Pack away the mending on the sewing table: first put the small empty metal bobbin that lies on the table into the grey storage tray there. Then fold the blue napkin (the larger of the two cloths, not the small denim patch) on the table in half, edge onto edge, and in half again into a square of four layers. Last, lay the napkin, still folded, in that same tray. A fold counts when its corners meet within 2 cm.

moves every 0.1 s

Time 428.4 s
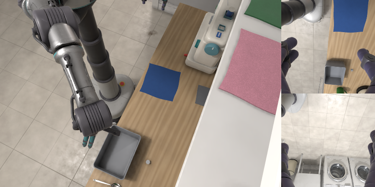C568 R469640279478597509474503403083t500450596i508549597m492549597e455590326 L515643399494600503590507458065t500538596i508462597m492462597e512581450

hold
R500499500500501500500
hold
hold
R500501500 L500501501
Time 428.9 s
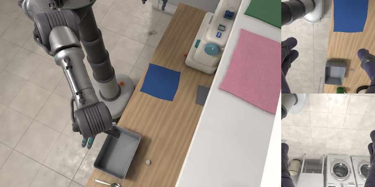C568 R469639279477597509472503404083t500450596i508549597m492549597e455592325 L515643399494600503590507458065t500538596i508462597m492462597e512581450

R500503500e499502500 L500503501e499502499
R500506500e498506500 L500506500e499506499
R499510500e499510500 L499509500e499510499
R499513500e500513501 L499513500e500514500
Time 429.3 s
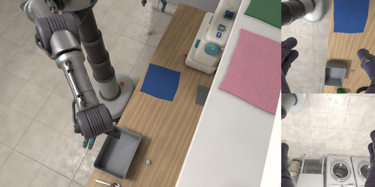C568 R469643279477597509472503404083t500450596i508549597m492549597e455594325 L515646399494600503590507458065t500538596i508462597m492462597e512583450

R500515500e500516501 L500516500e500517500
R500518500e500518500 L500518500e500519500
R500521500e500519500 L500521500e500520499
R500524501e500520500 L500524500e501521499
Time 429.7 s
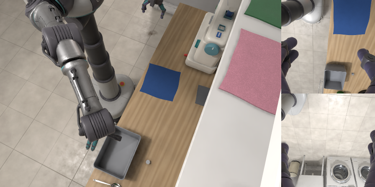C568 R469652279477597509472503404083t500450596i508549597m492549597e455602325 L515655399494600503590507458065t500538596i508462597m492462597e512591450

R500523501e500520500 L500523501e500521499
R500521500e500520500 L499521501e500521500
R500519500e500519500 L499519500e500520500
R499519500e500519501 L500519500e500519499
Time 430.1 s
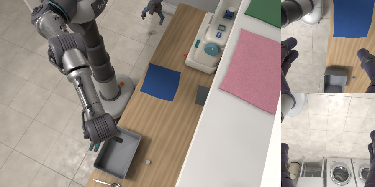C568 R469661279477597509472503404083t500450596i508549597m492549597e455611325 L515665399494600503590507458065t500538596i508462597m492462597e512600449

R499518500e500519501 L500518500e499519500
R500519500e500519501 L500519500e500520500
R500518501e500518500 L500518500e500519500
R500519501e500519500 L500519501e500519500
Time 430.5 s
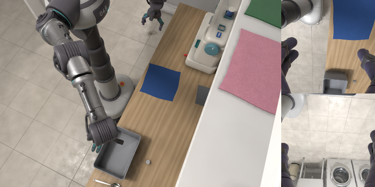C568 R469670279477597509472503404083t500450596i508549597m492549597e455619325 L516673399494600503590507458065t500538596i508462597m492462597e512609449

R500519500e500520500 L499519501e500520500
R500519500e500519500 L499519500e500520500
R499519500e500519500 L500519500e500519499
R500519500e500519500 L500519500e500519499
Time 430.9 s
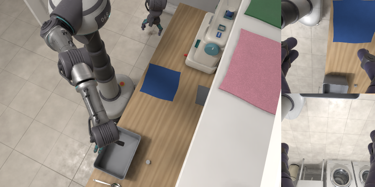C568 R469678279477597509472503404083t500450596i508549597m492549597e455628325 L515682399494600503590507458065t500538596i508462597m492462597e512617449

R500518500e500518500 L500519500e500519500
R500517500e500517501 L500517500e500518500
R500516500e500517501 L500515500e499517500
R499517501e500517501 L499517500e499518500
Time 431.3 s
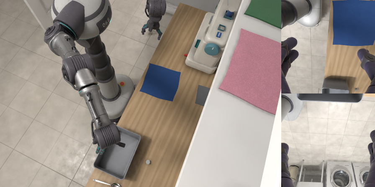C568 R469686279477597509472503404083t500450596i508549597m492549597e455636325 L516689399494600503590507458065t500538596i508462597m492462597e512625449

R499519501e499519501 L499519501e499520500
R500521500e500521500 L500521501e500521500
R500520500e500520500 L500521500e500521500
R500519500e500520500 L500520500e500520500
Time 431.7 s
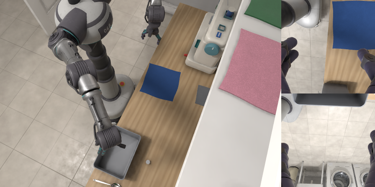C568 R469694279477597509472503404083t500450596i508549597m492549597e455644325 L515697399494600503590507458065t500538596i508462597m492462597e512634449

R500519500e500520500 L500519500e500520500
R500519500e500519500 L500519500e500520500
R500519500e500519500 L500519500e500519500
R500519500e500519500 L500518500e500519500
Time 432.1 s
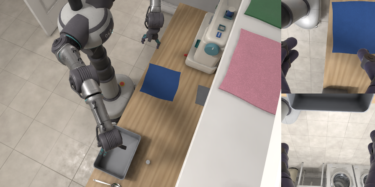C568 R469702279477597509472503404083t500450596i508549597m492549597e455653325 L516706399494600503590507458065t500538596i508462597m492462597e512643449

R499519500e500518500 L499518501e500519500
R499518500e500518501 L499518501e500518500
R500517500e500518501 L500518500e499518500
R500517500e500518500 L500518500e499519499
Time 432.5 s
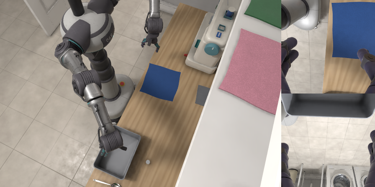C568 R469711279477597509472503404083t500450596i508549597m492549597e455661325 L515715399494600503590507458065t500538596i508462597m492462597e512651449

R500519500e499518500 L500519500e500519500
R500518501e500518500 L500518500e500519500
R500518501e500519501 L500518500e500519500
R500518500e500519500 L500518500e499519500
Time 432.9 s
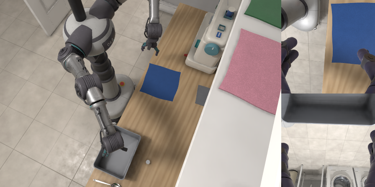C568 R469719279477597509472503404083t500450596i508549597m492549597e455669325 L516723399494600503590507458065t500538596i508462597m492462597e512659449

R500519500e500519500 L499519500e500519500
R499519500e500519500 L499518500e500519500
R500519500e500519500 L500519501e500520500
R500518500e500519500 L500519501e500519500
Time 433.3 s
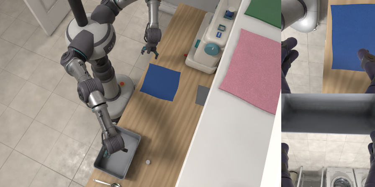C568 R469728279477597509472503404083t500450596i508549597m492549597e455678325 L515732399494600503590507458065t500538596i508462597m492462597e512667449

R500518500e500518501 L500518500e500519500
R500518500e500518501 L500517500e500518500
R500517500e500517500 L500517500e499518500
R499515500e499517501 L500516500e499517500
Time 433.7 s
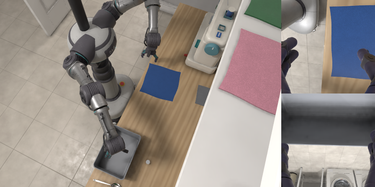C568 R469736279477597509472503404083t500450596i508549597m492549597e455686325 L515739399494600503590507458065t500538596i508462597m492462597e512675449

R499513500e499517501 L500513500e498517501
R500509501e499513501 L500509500e499513501
R500506500e500507500 L500505500e499508501
R500503500e500503500 L499503501
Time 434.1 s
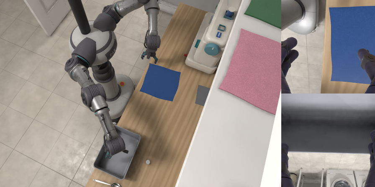C568 R469739279477597509472503404083t500450596i508549597m492549597e455691325 L515743399494600503590507458065t500538596i508462597m492462597e512681450

R500501500
hold
L500500500
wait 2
R498506501 L500500500
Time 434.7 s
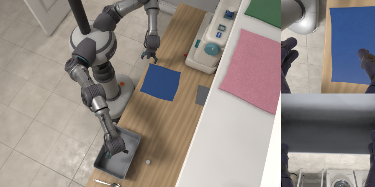C568 R469740279477597509472503404083t500450596i508549597m492549597e455691325 L515743399494600503590507458065t500538596i508462597m492462597e512681450

R496515502
R495524503
R493531503
R492532504
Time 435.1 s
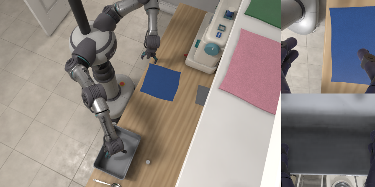C568 R466751280477597509472503404083t500450596i508549597m492549597e455692325 L515743399494600503590507458065t500538596i508462597m492462597e512681450

R492528504
R491520504
R490511504
R490504505
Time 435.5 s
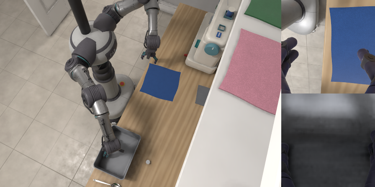C568 R462758282477597509472503404083t500450596i508549597m492549597e455692325 L515743399494600503590507458065t500538596i508462597m492462597e512681450

R489501506
R488500506
R488499505
R489499505
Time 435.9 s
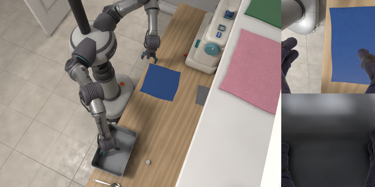C568 R458758284478597509472503404083t500450596i508549597m492549597e454688326 L515743399494600503590507458065t500538596i508462597m492462597e512681450

R490500505
R493500504
hold
hold
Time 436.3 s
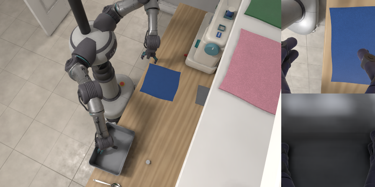C568 R455758286477597509472503404083t500450596i508549597m492549597e452686326 L515743399494600503590507458065t500538596i508462597m492462597e512681450

R502493499t500501500i500499500m500499500
R505484497t500509503i500493502m500493502
R509474495499500500500t500526504i500480504m500480504
R513468494499501499500t500532503i500475504m500475504
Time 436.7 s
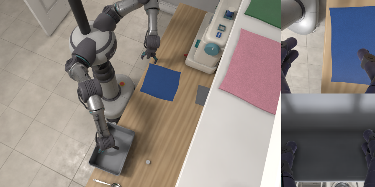C568 R458750284478597508472502404062t500465600i508538600m492538600e452685328 L515743399494600503590507458065t500538596i508462597m492462597e512681450

R518467494497505494500t500495497i500503498m500503498
R523470494494509488500t500487496i500508497m500508497
R527476494491512485500t500489498i500508498m500508498
R529482494489514484500t500514499i500490500m500489500
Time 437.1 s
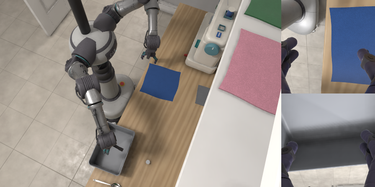C568 R469739281496600500459498409067t500461598i508540598m492540598e451680330 L515743399494600503590507458065t500538596i508462597m492462597e512681450

R531489494488515483500t500500498i500502498m500502498
R534495494487515483500t500498498i500501498m500501498
R538501494486515485500t500494498i500502498m500503498
R540506494485515486500t500508499i500496500m500496500
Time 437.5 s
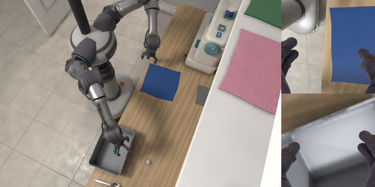C568 R485737278517596479438494422062t500463596i508537597m492537597e454678334 L515743399494600503590507458065t500538596i508462597m492462597e512681450

R539508494484515487500t500500499i500500499m500500499
R537508495484515487500t500502500i500498500m500498500
R535508495484513489500t500502500i500497500m500497500
R531507495485512492500t500515499i500488500m500488500
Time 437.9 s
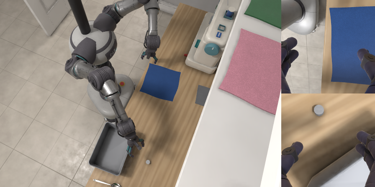C568 R501741275526584452422489439055t500468596i508534597m492534597e464682340 L515743399494600503590507458065t500538596i508462597m492462597e512681450

R524505497489509494500t500498500i500499500m500499500
R517503498492506495500t500498500i500499500m500499500
R508501499
hold
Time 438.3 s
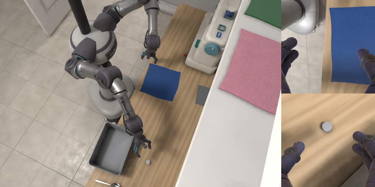C568 R507742274526577442417488446051t500468596i508531597m492531597e470688344 L515743399494600503590507458065t500538596i508462597m492462597e512681450

R500500500
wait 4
R499500500
R498499500500501500500
R499499500
hold
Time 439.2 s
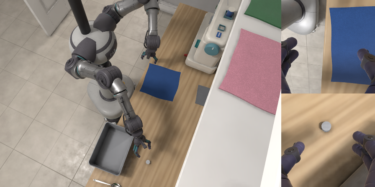C568 R507742274526578442416488447051t500468596i508531597m492531597e470688344 L515743399494600503590507458065t500538596i508462597m492462597e512681450

hold
hold
R501507496t500502500i500499500m500499500
R503515492t500510499i500493499m500493499
R506524487t500501500i500498500m500498500
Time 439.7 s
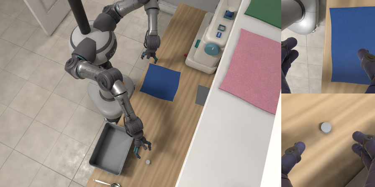C568 R508745273526578442416488447047t500471596i508530597m492530597e471691342 L515743399494600503590507458065t500538596i508462597m492462597e512681450

R508531484500499500500t500511498i500491499m500491499
R508532484t500498500i500501500m500501500
R506528485t500499500i500499500m500499500
R504522489
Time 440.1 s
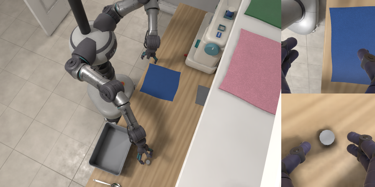C568 R511758266526578443417488446040t500474596i508526597m492526597e471706334 L515743399494600503590507458065t500538596i508462597m492462597e512681450

R503517493t500499500i500499500m500499500
R503512495t500501500i500499500
R502508496
R500507497
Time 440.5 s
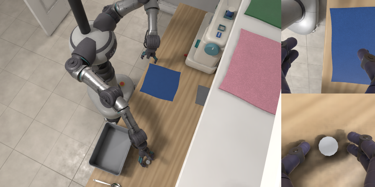C568 R512763264527577443417488446039t500475595i508526597m492526597e470714331 L515743399494600502590507458065t500538596i508462597m492462597e512681450

Rt500499501
hold
Rt500498502
R498505499
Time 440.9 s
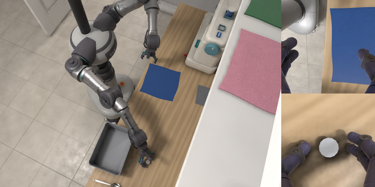C568 R513763263528577443417489445039t500475595i508525597m492525597e469715331 L515743400494600502590507458065t500538596i508462597m492462597e512681450

R498502499
R499500499t500501501i500498500m500498500
R499500499t500505500i500495500m500495500
R499500500t500505500
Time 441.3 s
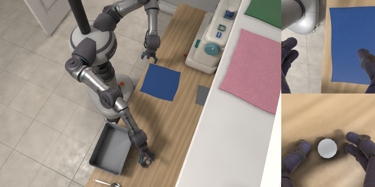C568 R512762263527578443417489446036t500476596i508523597m492523597e470714331 L515743399494600503590507458065t500538596i508462597m492462597e512681450

R499500500t500505500i500495500m500495500
Rt500505500i500495500m500495500
Rt500505500i500495500m500495500
Rt500505500i500495500m500495500
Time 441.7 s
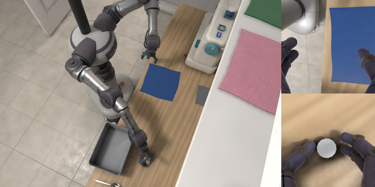C568 R512762263526578443417488446025t500481596i508518597m492517597e470714331 L515743399494600503590507458065t500538596i508462597m492462597e512681450

Rt500505500i500495500m500495500
Rt500505500i500495500m500495500
Rt500505500i500495500m500495500
Rt500505500i500495500m500495500
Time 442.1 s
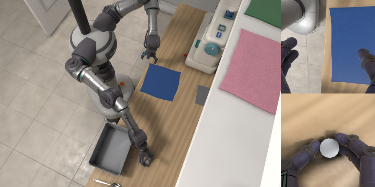C568 R512762263526578443417488446015t500486596i508512597m492515597e470714331 L515743399494600503590507458065t500538596i508462597m492462597e512681450

Ri500495500m500494500
Rt500500499i500495500m500499500
Rt500499499i500495500m500499499
Ri500494500
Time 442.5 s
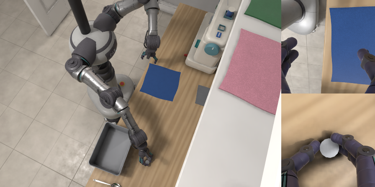C568 R512762263526578442417488446014t500486596i508508597m492515597e470714331 L515743399494600503590507458065t500538596i508462597m492462597e512681450

Ri500494500
Ri500497499
Rt500506499i500496498m500495499
Rt500510497i500494496m500492498
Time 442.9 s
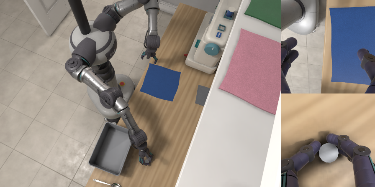C568 R512762263526578443417488446009t500488595i508503596m492514597e470714331 L515743399494600503590507458065t500538596i508462597m492462597e512681450

Rt500511496i500493496m500490497
Rt500509496i500494497m500491497
Rt500504499i500497499m500495499
Rt500501500i500498500m500499500
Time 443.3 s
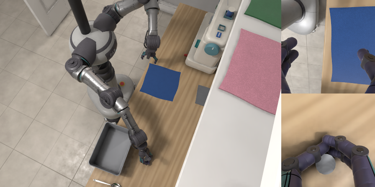C568 R512763263526578443417488446000t500496593i508500594m492504594e470714331 L515743399494600503590507458065t500538596i508462597m492462597e512681450

Rt500498502i500500501m500502502
Rt500497503i500502502m500502503
Rt500500502i500501502m500500502
R498500503502501501500t500502501m500498501
R498500505503501502500t500504501m500497501
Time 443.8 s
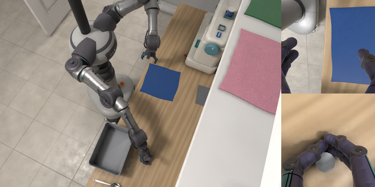C568 R512762264525579444416488446000t500494596i508502597m492504596e470714331 L515743399494600503590507458065t500538596i508462597m492462597e512681450

Rt500501500m500500501
Rt500505498i500495498m500497499
R500500500t500509495i500492496m500493497
Rt500511494i500491495m500491496
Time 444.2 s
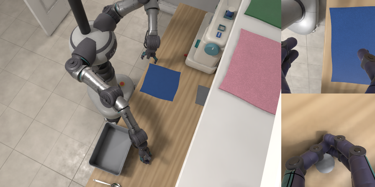C568 R512762264524580444416488446000t500498595i508500597m492502596e470713332 L515743399494600503590507458065t500538596i508462597m492462597e512681450

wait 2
Rt500507496
hold
Rt500504498i500496498m500497499
R498499504502501501500t500501500i500499500m500500499
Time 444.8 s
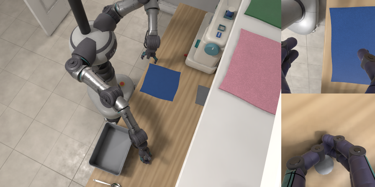C568 R512762264524579444416488446000t500499594i508499596m492501596e470713332 L515743399494600503590507458065t500538596i508462597m492462597e512681450

R497500508505501502500m500499500
R497500511507501503500i500498499m500499499
R496500512508502503500t500503498i500496498m500497499
R496500513508502503500t500504498
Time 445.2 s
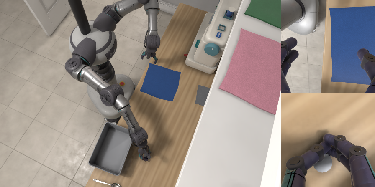C568 R510762269520585452416490447000t500498595i508501597m492502596e471710333 L515743399494600503590507458065t500538596i508462597m492462597e512681450

R496500512508502503500
R497500511507502503500t500503499i500497498m500498499
R497500509506501502500
Rt500501499i500499499m500499500
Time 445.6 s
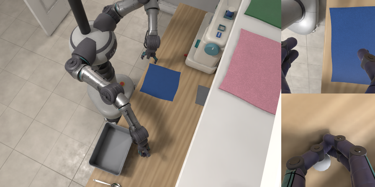C568 R509762273515591460415492448000t500498595i508501596m492502596e471708334 L515743399494600503590507458065t500538596i508462597m492462597e512681450

R499499501t500499500i500502500m500501500
R500497500t500494501i500507501m500506501
R500496500t500497501i500504500m500503501
R500495500t500494501i500506501m500505501
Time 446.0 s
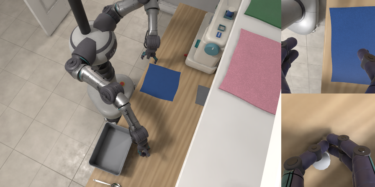C568 R509762274515591461415492448000t500494596i508505597m492505597e471707334 L515743399494600503590507458065t500538596i508462597m492462597e512681450

R500495500t500498500i500502500m500502500
R500496500t500495500i500505500m500505500
R500497501501500500500t500499500i500501500m500501500
R499496502502500501500t500496500i500504500m500504500
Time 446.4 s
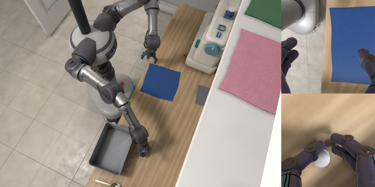C568 R509760274515591461415492448006t500491596i508508597m492508597e471706334 L515743399494600503590507458065t500538596i508462597m492462597e512681450

R498496503504499502500t500499500i500502500m500502500
R497497505505498502500t500495500i500505500m500505500
R497498506505498502500t500499500i500501500m500501500
R497497506505499502500t500496500i500504500m500504500
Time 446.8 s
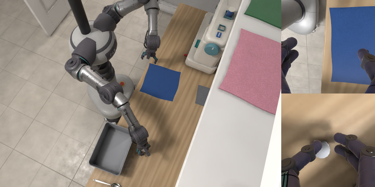C568 R508759276513594468416493446013t500487596i508512597m492512597e470705333 L515743399494600503590507458065t500538596i508462597m492462597e512681450

R497497506505499502500t500499500i500501500m500501500
R497498507505498502500t500496500i500505500m500505500
R497499506505498502500t500499500i500501500m500501500
R498499504t500496500i500504500m500504500
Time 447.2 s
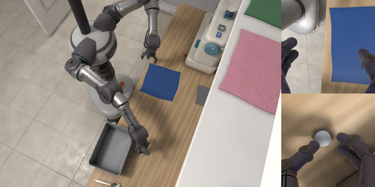C568 R507758279511596475418495443019t500485596i508515597m492515597e470704333 L515743399494600503590507458065t500538596i508462597m492462597e512681450

R499499503502499501500t500493500i500506500m500506500
Rt500490500i500510500m500510500
Rt500490500i500511500m500511500
Rm500508500
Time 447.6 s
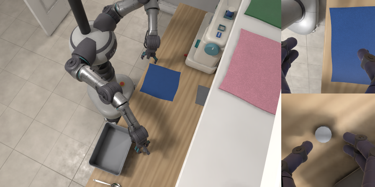C568 R506758279510597477418495443035t500476596i508523597m492523597e470704333 L515743399494600503590507458065t500538596i508462597m492462597e512681450

hold
Rt500499500i500501500m500501500
R500502500
R501505500500499500500t500502500i500498500m500498500
